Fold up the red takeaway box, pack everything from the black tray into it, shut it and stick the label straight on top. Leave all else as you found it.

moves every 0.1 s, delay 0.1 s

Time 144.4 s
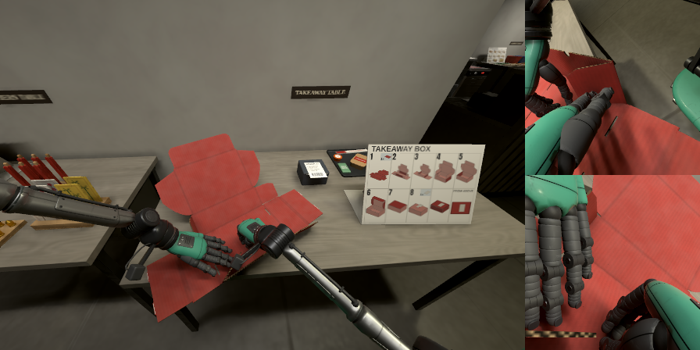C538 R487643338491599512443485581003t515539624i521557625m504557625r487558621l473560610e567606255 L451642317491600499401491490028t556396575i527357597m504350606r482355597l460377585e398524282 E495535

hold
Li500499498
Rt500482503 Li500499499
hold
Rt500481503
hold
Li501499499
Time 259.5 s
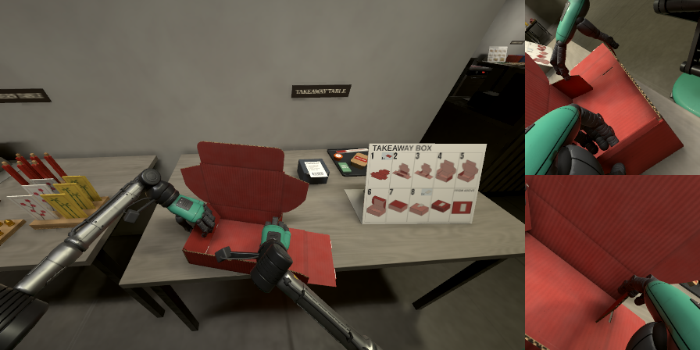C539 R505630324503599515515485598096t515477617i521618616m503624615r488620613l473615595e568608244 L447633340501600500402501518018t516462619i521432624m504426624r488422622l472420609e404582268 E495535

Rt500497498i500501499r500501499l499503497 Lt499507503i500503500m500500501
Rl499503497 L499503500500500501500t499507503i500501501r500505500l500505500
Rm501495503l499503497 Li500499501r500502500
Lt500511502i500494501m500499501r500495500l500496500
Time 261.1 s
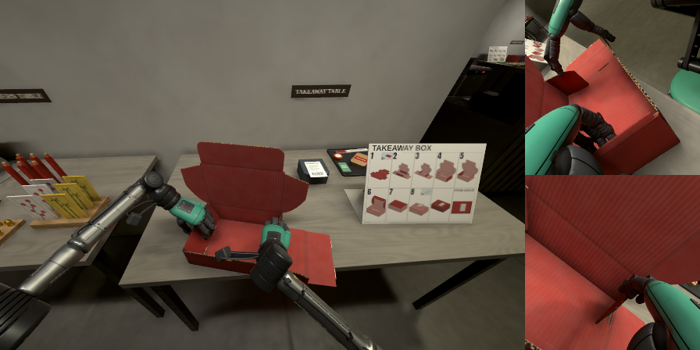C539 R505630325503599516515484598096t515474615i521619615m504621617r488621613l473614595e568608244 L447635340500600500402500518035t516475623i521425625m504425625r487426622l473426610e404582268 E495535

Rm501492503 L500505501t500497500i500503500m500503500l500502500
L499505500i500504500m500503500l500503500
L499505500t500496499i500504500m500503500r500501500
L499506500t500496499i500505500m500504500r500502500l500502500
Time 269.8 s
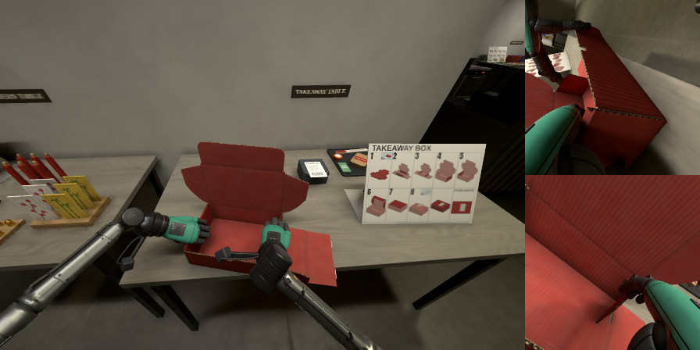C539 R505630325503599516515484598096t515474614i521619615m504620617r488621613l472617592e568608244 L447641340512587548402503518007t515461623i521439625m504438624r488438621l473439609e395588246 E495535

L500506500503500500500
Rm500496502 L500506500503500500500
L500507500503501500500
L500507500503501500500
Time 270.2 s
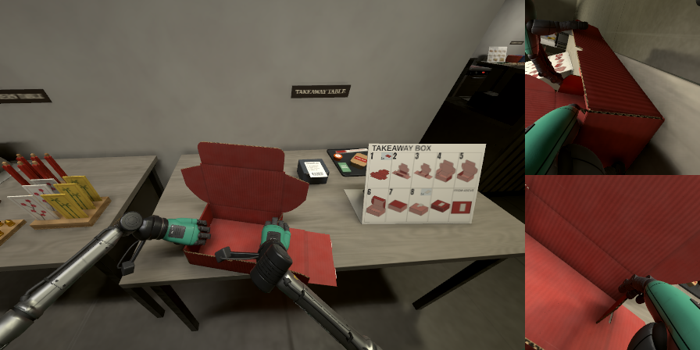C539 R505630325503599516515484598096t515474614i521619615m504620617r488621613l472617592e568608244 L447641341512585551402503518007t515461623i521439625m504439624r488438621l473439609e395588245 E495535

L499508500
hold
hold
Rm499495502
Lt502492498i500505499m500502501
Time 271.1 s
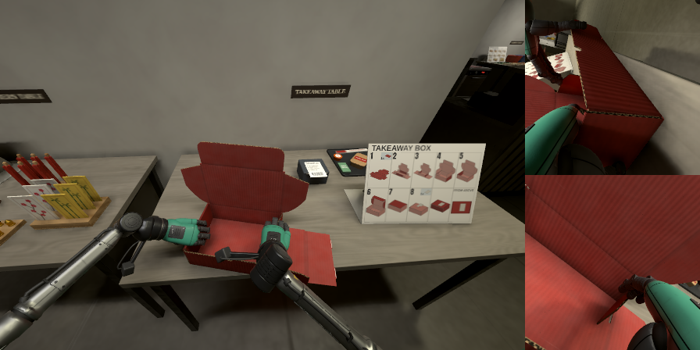C539 R505630325503599516514484598096t515474614i521619615m503620617r488621613l472617592e567608244 L447641341512585552402502518006t516461623i521440625m504439625r488438621l473439609e394589244 E495535

L500510500502501500500
Lt500492497i500505498m500504498
L500511500502500500500
L500512500503500500500
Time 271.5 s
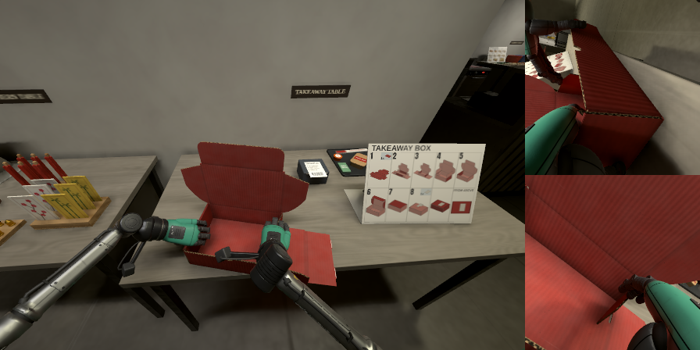C539 R505630325503599516515484598096t515474614i521619615m504620617r488621613l472617592e567608245 L447641341511584552402502518006t516461623i521440625m504440625r488438621l473439609e394589245 E495535

Rm501496502 L500513500
L500514500503501500500
hold
Rm501495502 L500515499504501500500
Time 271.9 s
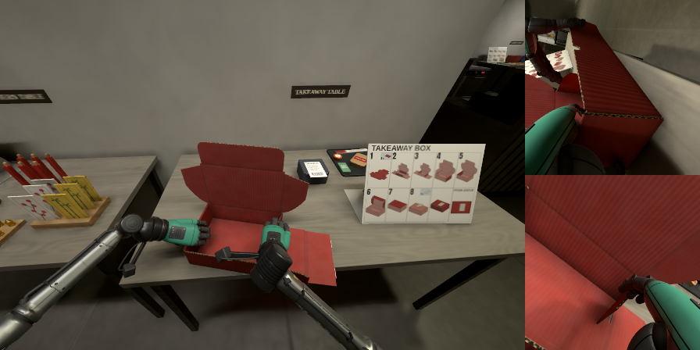C539 R505630325503599516515484598096t515474614i521619615m504621617r488621613l472617592e567608245 L447641341510584553401501517005t515461623i521441624m504440625r488438621l473439609e394589244 E495535

L500516499
L500517499504501501500
hold
L501517499
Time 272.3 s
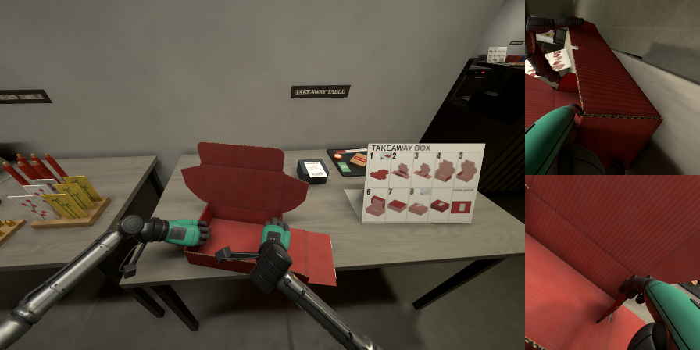C539 R505630325502599516515484598096t515474614i521619615m504621617r488621613l472617592e567608245 L447641341509584554401500516005t515461623i521441624m504441625r488438621l473439609e394589244 E495535

hold
hold
hold
L500517499504501499500t502486495i499506498m500503499r500501500
Rm500494502 Lt503485494i499507498
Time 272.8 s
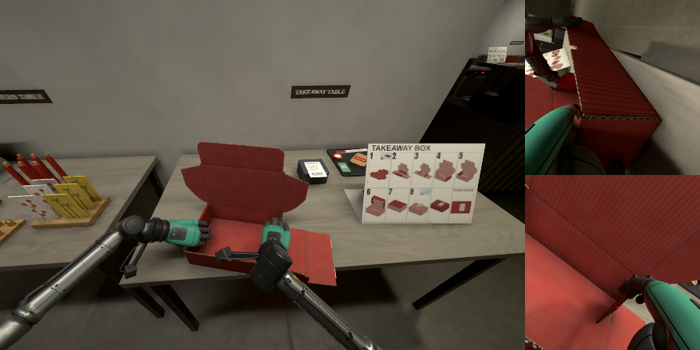C539 R505630325502599516515484598096t515474614i521619615m504621617r488621613l472617592e567608245 L447641341509584554401500516005t514462623i521442624m504441624r488438621l473439609e394589244 E495535

L500518499
L500519500504501500500t503485494r500501500
L500520499
L500520499r500501500
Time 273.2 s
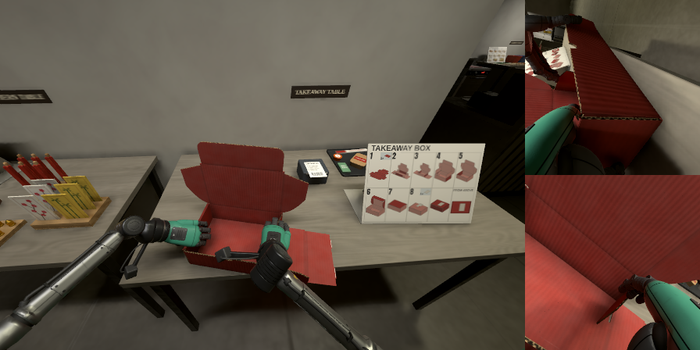C538 R505630325502599516515484598096t515474614i521619615m504620617r488621613l472617592e567608245 L447642341507583555401499515005t514461623i521442624m504441624r488440621l473439609e394589244 E495535

L500521500r500501500
L500522500505501500500
hold
L501522499
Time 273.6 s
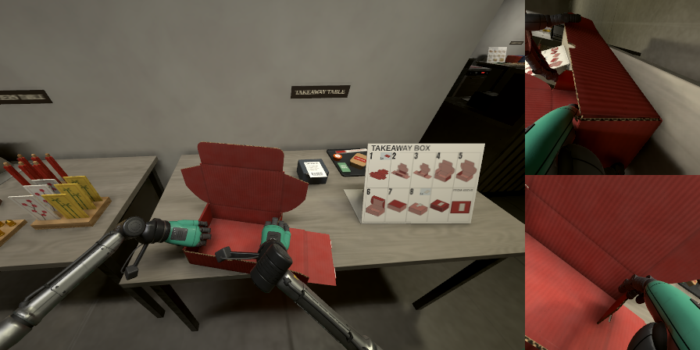C538 R505630325502599516515484598096t515474614i521619615m504620617r488621613l472617592e567608245 L447642342506583555401498514004t514461623i521442624m504441624r488440621l473439609e394589244 E495535

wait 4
Rm500495502 L500522500
hold
hold
Lt504474488i500512495m500506497r500503499l500501500
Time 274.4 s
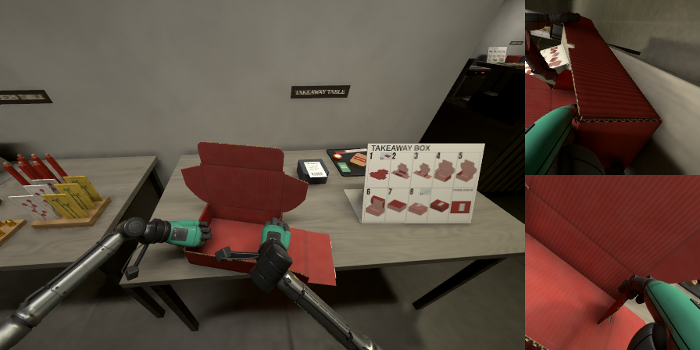C538 R505630325502599516515484598096t515474614i521619615m504620617r488621613l472617592e567608245 L447642341506583555401498514004t514461623i521443624m504442624r488441621l473439609e394589244 E495535

Lt506465481i499517493m501509496r500504499
Lt506464480i499517492l500502500
Rm501496502 Lr500504499
hold
Ll500502500
Lr501504499
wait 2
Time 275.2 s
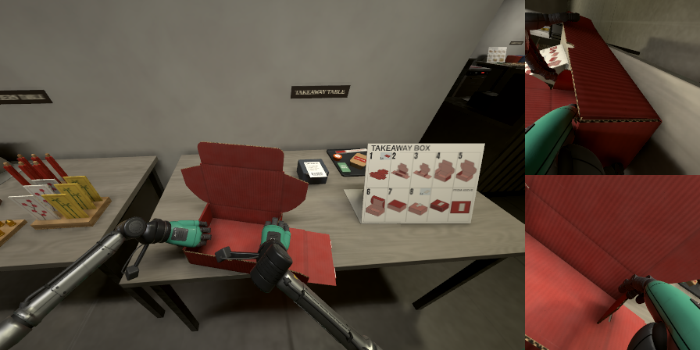C538 R505630325502599516515484598096t515474614i521619615m504620617r488621613l472617592e567608245 L447642341506583555401498514003t514461623i519443624m505442624r488442621l473442609e394589244 E495535

Lt506470485i501513495m500506497l500501500
Lt504478490i501509496m500504498r500503499
Lt503485495i501505499m500502500r500502499
Lt502489496i500503499m500501500r500501500
Lt502492498i500502500
Lt502494498i500501500m499500500
Lt502495499i499500500
Lt502496499m500499500
Li500499500
Lt502496499
Lt502497499
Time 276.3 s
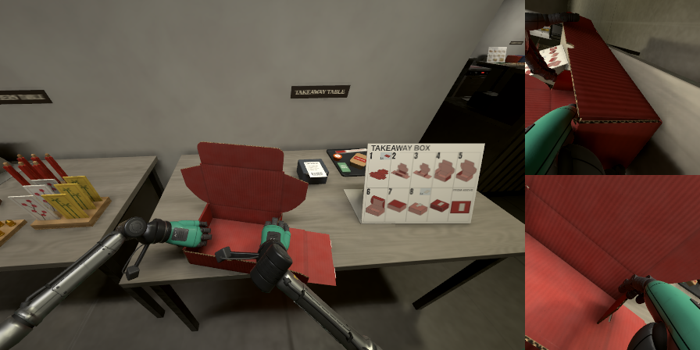C538 R505630325502599516515484598096t515474614i521619615m504620617r488621613l472617592e567608245 L447642341506583555401498514007t514464624i520442624m504441624r488442621l473442609e394589244 E495535

hold
hold
L499518500504502498500i500499500
L498516500503502498500
Rm500496501 L498513501502502498500t501497500
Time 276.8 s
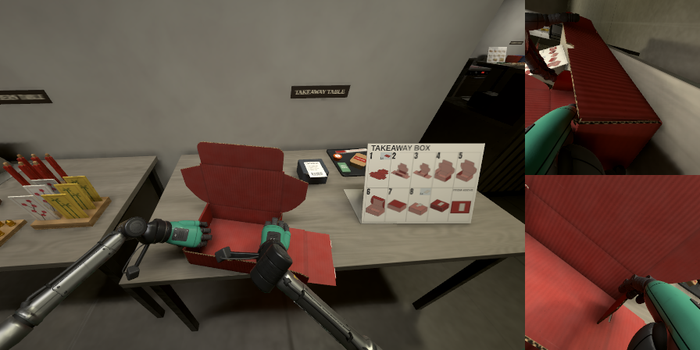C538 R505630325502599516515484598096t515474614i521619615m504620617r488621613l472617592e567608245 L447642341506584554401498514009t514465624i521441624m504441624r488442621l473443609e394589244 E495535

L498509501501502499500
Rm499497501 L499505501500502499500
L499502502499502498500
Rm500498502 L500498502498502498500
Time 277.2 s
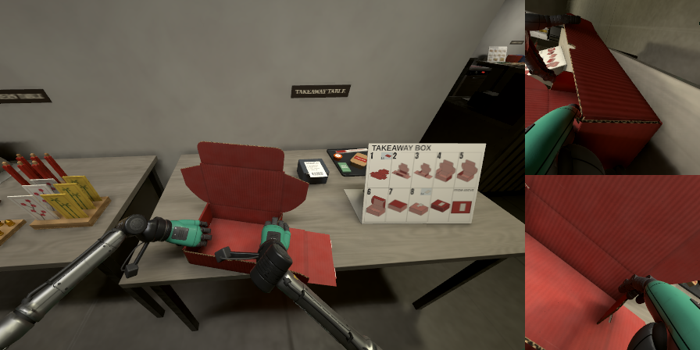C539 R505630324503599516514484598096t515474614i521619615m504619616r488621613l472617592e568608244 L447642340507586551401499516009t514465624i521440624m504441624r488442622l473443609e395588245 E495535

L500495502497501499500
L500494503494501500500i500501500
Rm500498502 L501494504491501500500t501497499
L501494504490500501500
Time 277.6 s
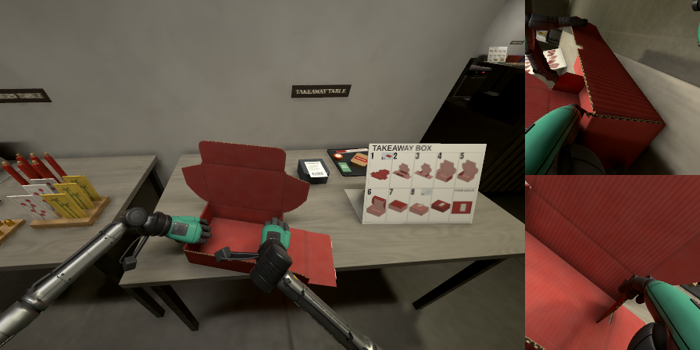C539 R505630324503599516514484598096t515474614i521619615m504620617r488621613l472617592e568608244 L447640341507589544401499517009t515464624i521441624m504441624r488442622l473442609e395588247 E495535

L501494504490500501500
L501494504490500501500
L501495504490500502500
L501496503492499502500
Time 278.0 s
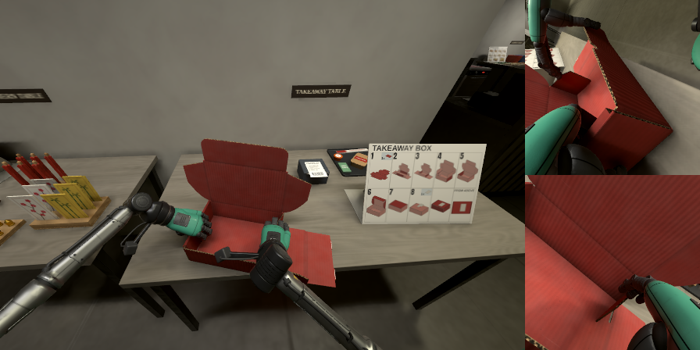C539 R505630324503599516514484598096t515474614i521619615m504621617r488621613l472617592e568608244 L448638342505596529402500517009t515465624i521441624m504441624r488442622l473442609e398586257 E495535

L501497502495499501500m500500501r500501500
L501499501497500500500t500501500i500495501m500496501r500496500l499496501
Lt500510500i500488501m500488501r500489500l499488501
L500500501t500516500i500483501m500485500r500485500l499482500
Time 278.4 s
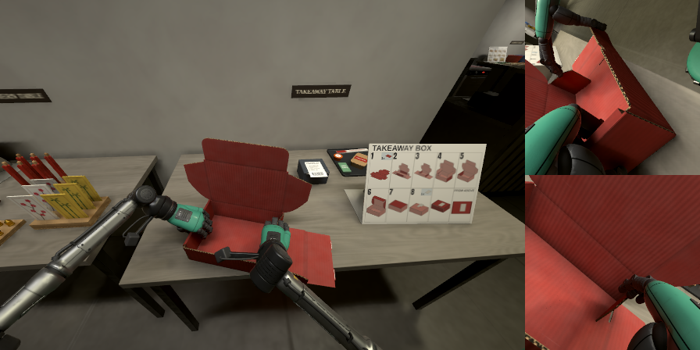C539 R505630324503599516514484598096t515474614i521619615m504621617r488621613l472617592e568608244 L448637342504597524401500517013t515467625i521439625m504438625r487439622l473440610e399585259 E495535

Lt500516500i500487500m500487500l500485499
Lt500510500i500491500r500490500l501490499
Rm500496501 Lt500504500i500495500l500495499
hold
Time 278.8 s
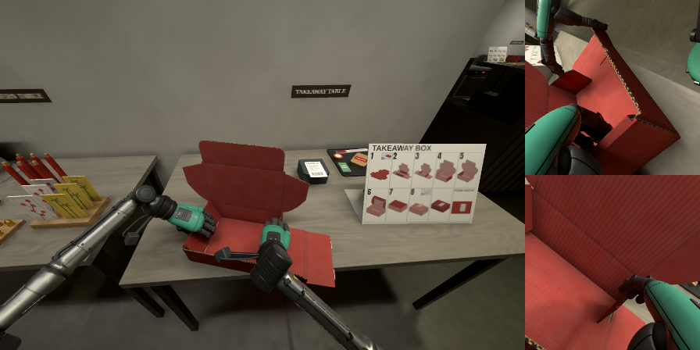C539 R505630324503599516514484598096t515474614i521619615m504621617r488621613l472617592e568608244 L448637342504597524401500517046t515483625i521421625m504423625r487423622l473422609e399585259 E495535

Li500501500r500499500l500499500
Li500502500
hold
Li500502500
hold
Rt499500501m500496502 Li500502500
hold
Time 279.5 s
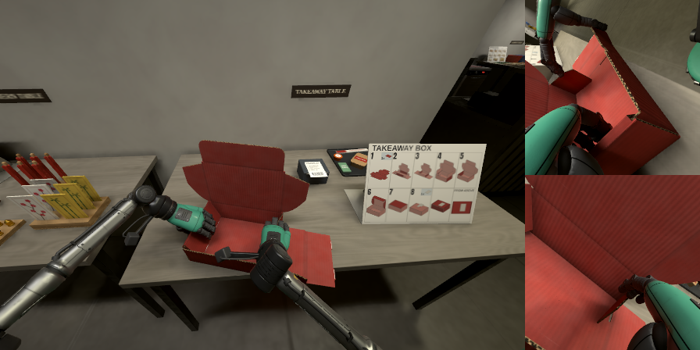C539 R505630324503599515515484598096t515473614i521619615m504621616r488621613l472617592e568608244 L448637342504597524401500517046t515483625i521422626m504423625r487422622l473421609e399585259 E495535

Li500502500
hold
Rt499501500
Rt500501500 Li501502499
Ri500501499m500498501r500499501l500499501
Rt501501500i500500501m500497502r500500501
R500502501t501500500i500498502r500499501 Li500502500
Rt500503501i500499500m500499500r500496503l500496503
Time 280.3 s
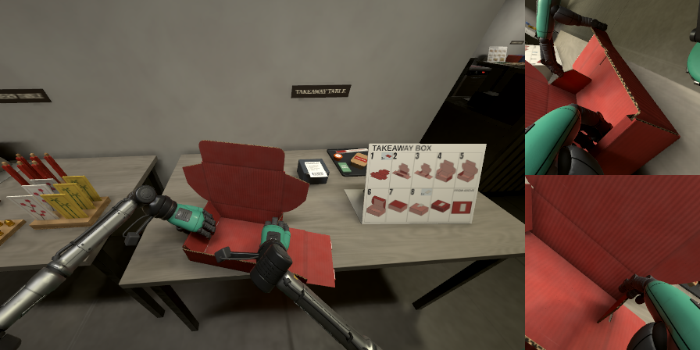C539 R505630324503599515514484598096t515474615i521620616m504621616r488620614l472616593e568608244 L448637342504597524401500517045t515483625i522423625m504423625r487422622l473421609e399585259 E495535

R501502502t500506503i500498500m500498500
hold
R501502502r500498501
R501503502t500503501m500499501 Li499502500
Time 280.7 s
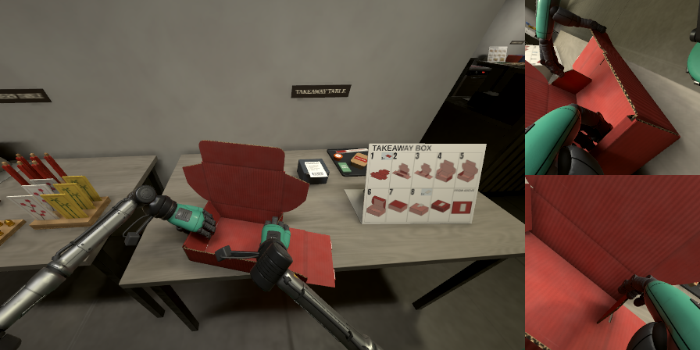C539 R505630325502599515514485598096t515478617i521618616m504619616r488616616l472613596e568608244 L448637342504597524401500517045t515483625i521423625m504423625r487422622l473421609e399585259 E495535

Rt500502501
R501503502t500502501l500500501
Ri500499501m500499502
Rl500499501 Li500501500
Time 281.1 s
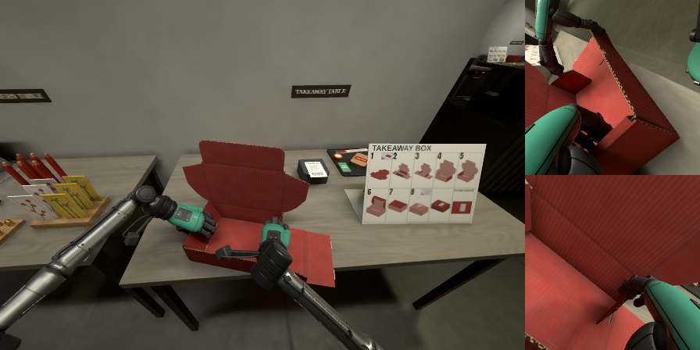C539 R505630325502599515514485598096t514480618i521618616m504620616r488616617l472613596e568608245 L448637342504597524401500517045t515483625i521424625m504423625r487422622l473421609e399585259 E495535

Rt501502501m500498502r500499501
Ri500499501m500497502l500499501
Ri500499501r500498501
Rt500502501l500499501 Lt500497500m500502500r500503500l500502500
Ri500499501m500496502 L500501500501500500500t500495500i500502500m500501500r500506500l500506500
Rt500502501l500499501 L500502500502500500500t501490498i500505499m500502499
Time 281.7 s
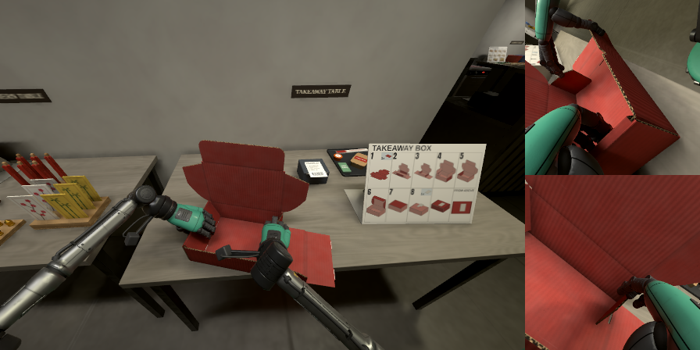C539 R505630325502599515514484598096t514481619i521616618m504620616r488614618l472611597e568608245 L448637342504597524401500517043t515482625i521424625m504424625r487424622l473422609e399585259 E495535

Rt501502501i500499500 L500502500503501500500t501487497i500507499m500503499
Rt501503501i500498500r500499501l500499501 L500502500504502499500
Rt501502501i500499500m500496503 L499503500505501499500t500493499i500506500m500502500r500501500
L499503500505501499500t500498500i500503500
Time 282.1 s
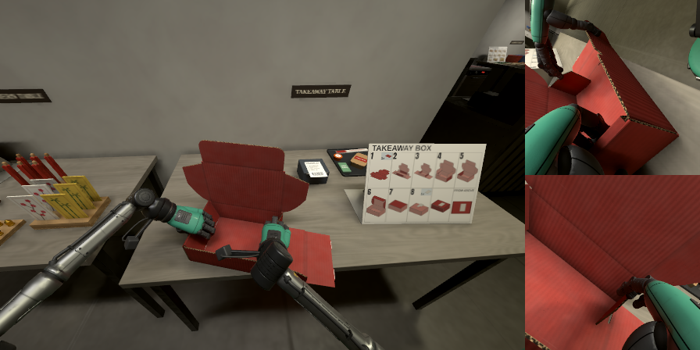C539 R505630325502599516514484598096t514483619i521614618m504620617r488613618l472610598e568608245 L448638342506595530402500518026t516469622i521429625m504427624r487428622l473426609e398586256 E495535

L499503500504501499500t500496499i500504499
L500503501504501499500m500501500
L500503501504500499500t501492498i500507498m500506499r500503500l500503500
L500503500505500499500i500506499r500505500l500505500
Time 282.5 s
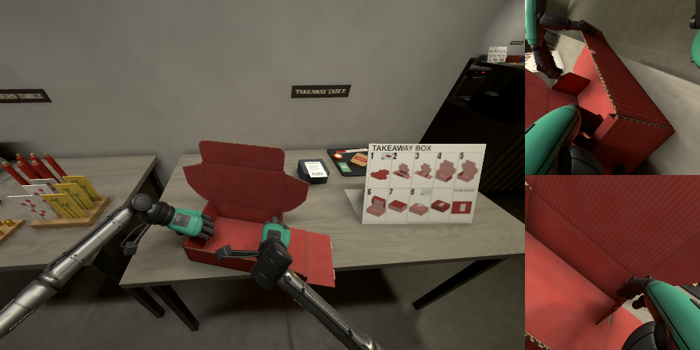C539 R505630325503599516514484598096t514483619i521614618m504620617r488613619l472610599e568608245 L448639342507593535402500520022t516467622i521432624m504428625r488429622l473427609e398587255 E495535

Rt501500500 L500503500504500500500l500505500
L500503500502500500500t500493499i500504500m500503500r500504500l500504500
Li500504500r500503500l500503500
Rr500499500l500499500 Lt501493499m500502500
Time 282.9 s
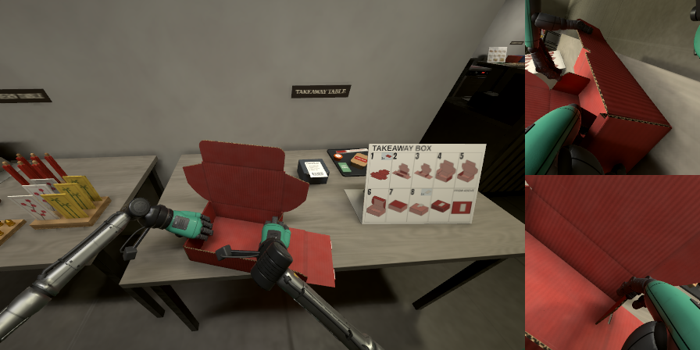C539 R505630326503599516514484598096t515483619i521614618m504620617r488613619l472610599e568608245 L447639342508591540402500519013t515464621i521436624m504434624r488435622l473433609e397587252 E495535

Rt500498499i500501500r500504497l500504496 Lt501492498i500504500m500503500r500503500l500503500
Rr500505497 Li500504500m500503500r500503500l499503500
Rt500497499i500501500 Lt501491497i500505499m500503500r500503500l499503500
Rt500496499i500501500m500497502l500501500 Lm500503500r500503500l500503500
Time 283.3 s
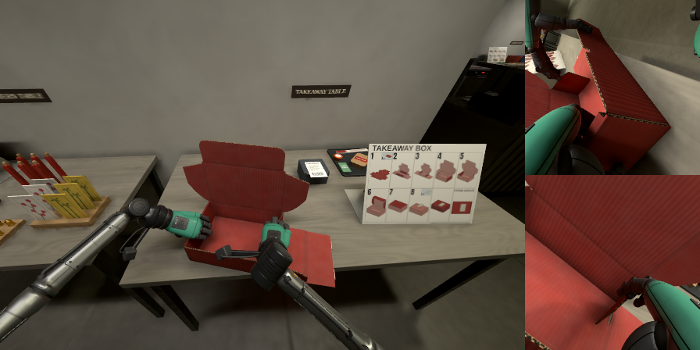C539 R505630326503599516514484598096t515481619i521616618m504620617r488617616l472613595e568608245 L447639342508591540402500519009t515462622i521439624m504437624r488438622l472436609e397587252 E495535

Rt500496499m499496502l500499501 Lt502491497i500504499
Rm499495502l500500501 Ll500502500
Rt500499499m499494503 Lt502491498m500501500
Rm500493503l500501499 Lm500501500r500501500l500501500
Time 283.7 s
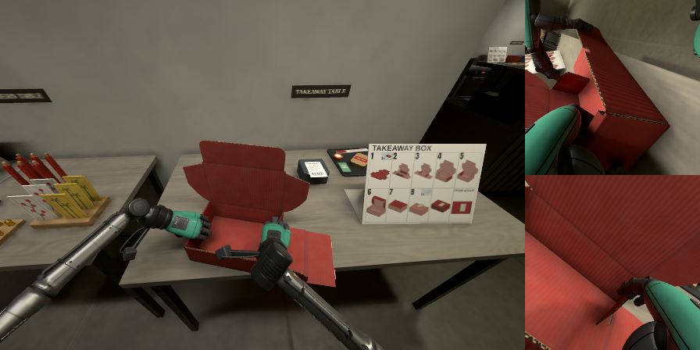C539 R505630326503599516514484598096t515477618i521616618m504620617r488617616l472613596e568608245 L447640342508591540402500519007t515462621i521440624m504439624r487440622l473438609e397587252 E495535

Li500504499m500502499r500502500l500501500
Rm501492503 L502501500500501500500m500502500r500503499l500502500
L503502500502501499500t501493498i500503500
Rm501491503 L503503500503500499500m500501500r500503499
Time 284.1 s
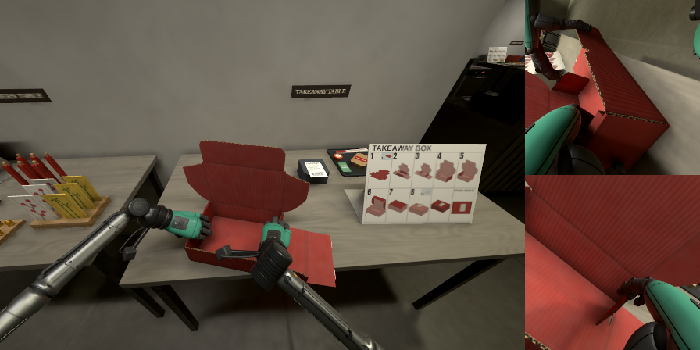C539 R505630326503599516514484598096t515477617i521616618m504620618r488617616l472614595e568608245 L447639342508591541402500520006t516462622i521441624m504440624r487441622l473440609e397587252 E495535

Rm501491504 L502504500504500499500t501494499i500501500r500502499
Rm501490504 L502506500506500499500
L501506499506500499500t501493498
Rm500489504 L501506499506500499500t502491497i500502499m500501500r500501500l500502500
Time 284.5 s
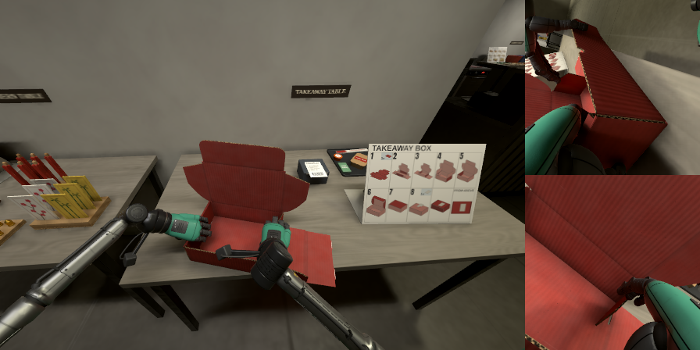C539 R505630326503599516515484598096t515477617i521616618m504619618r488617616l472614595e568608245 L447640342509587548402500520007t515462623i521441625m504440624r487441622l473441609e396588248 E495535

L501506499505500499500
L502506499504500499500i500502500
Rm501489503 L502507499t502492498
Rm501488503 L502508499501500500500t502493498
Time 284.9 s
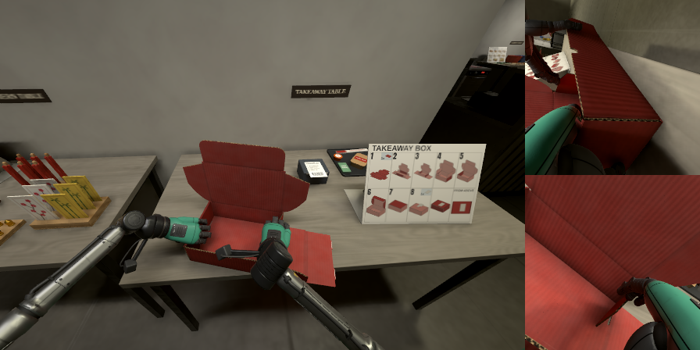C539 R505630326503599516515483598096t515477617i521616618m503619619r488617616l472614595e568608245 L447641342510584554402499519006t515462623i521441624m504441624r487441622l472442609e396589246 E495535

L502509499501500500500
L501510500502500500500t503492497
Rm502489503 L501511500
L501512499502500500500t501493498i500504499m500501500r501502499
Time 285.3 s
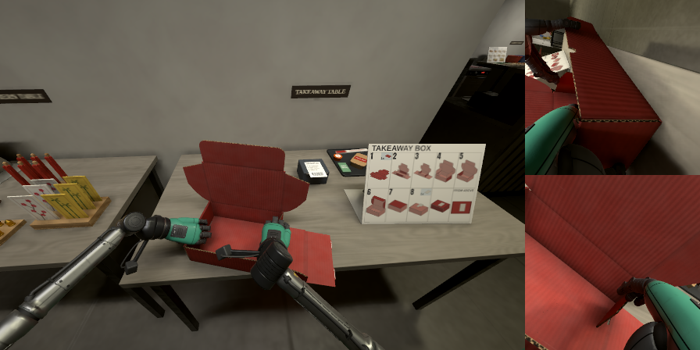C539 R505630326503599516515483598096t515477617i521616618m504616619r488617616l472614595e567608245 L447641343509583555402499519006t515462623i521442625m504441624r487441622l472442609e395589245 E495535

L501514499
L501515499503501499500t501493498
Rm500491504 L501515499503501499500
L501517499503500500500
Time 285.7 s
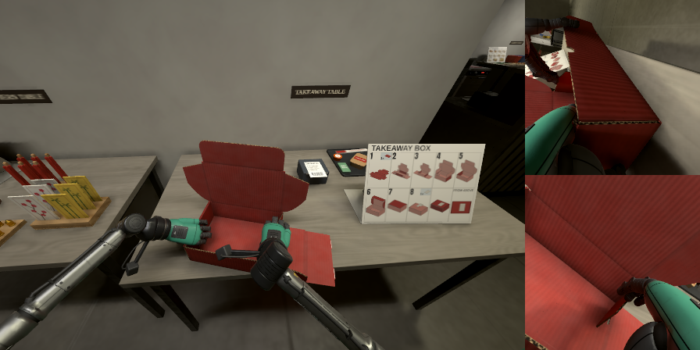C539 R505630326503599517515483597096t515477617i521616618m505616619r488617616l472614595e567608245 L447642343509582556402499518006t515463623i521443624m504442624r488442621l472443609e395590245 E495535

L501518499
Rm500492503 L500519498504501499500
L500520499
L500521499504502499500
